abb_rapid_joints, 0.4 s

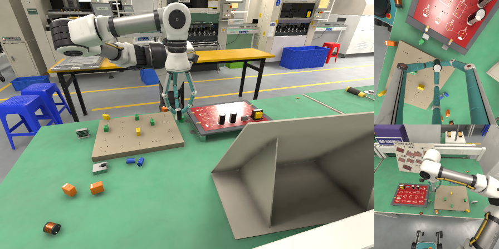R joints 136 38 -89 114 115 -98 81, 589 -100 82, 0 -1 -100, 100 -7 0, 19, tips 0 -14 199, 15 9 199, -14 9 199. Torso joints 115. Base. Camera 1186 -255 398, -81 26 -53, 30 95 0
MoveAbsJ [135.9,38.2,-88.9,113.6,115.0,-97.8,81.2], vmax, fine, tool0;
g_MoveTo 19.1;
Set_thumb [0.0,-14.1,198.5];
Set_index [14.6,8.8,199.1];
Set_middle [-14.4,8.6,199.1];
Set_torso [114.7];
Set_base [0.0,0.0,0.0];

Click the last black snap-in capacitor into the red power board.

MoveAbsJ [136.8,24.9,-92.4,103.2,115.0,-93.4,106.4], vmax, fine, tool0;
g_MoveTo 4.4;
Set_thumb [0.0,1.4,192.7];
Set_index [-7.4,-3.2,189.1];
Set_middle [6.8,-4.5,189.5];
Set_base [-0.1,0.0,0.0];
